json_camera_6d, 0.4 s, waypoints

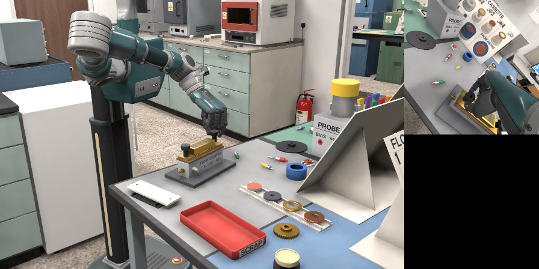R 38 -7 1225, 2 94 34, 84 17 -52, 11, tips 15 29 124, 15 65 125, 7 44 69, -9 40 61, -20 39 55. Base. Camera 524, -2 -94 -34
{"arm": {"position": [0.038, -0.007, 1.225], "rotation": [0.547, -0.294, 0.784, 0.837, 0.173, -0.519], "gripper": 0.011, "thumb": [0.015, 0.029, 0.124], "index": [0.015, 0.065, 0.125], "middle": [0.007, 0.044, 0.069], "ring": [-0.009, 0.040, 0.061], "little": [-0.020, 0.039, 0.055]}, "base": [0.000, 0.000, 0.000]}

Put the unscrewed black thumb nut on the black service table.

{"arm": {"position": [0.038, -0.014, 1.223], "rotation": [0.393, -0.320, 0.862, 0.919, 0.111, -0.378], "gripper": 0.000, "thumb": [0.016, 0.042, 0.120], "index": [0.017, 0.052, 0.121], "middle": [0.007, 0.044, 0.064], "ring": [-0.010, 0.041, 0.057], "little": [-0.021, 0.040, 0.052]}, "base": [0.000, 0.000, 0.000]}
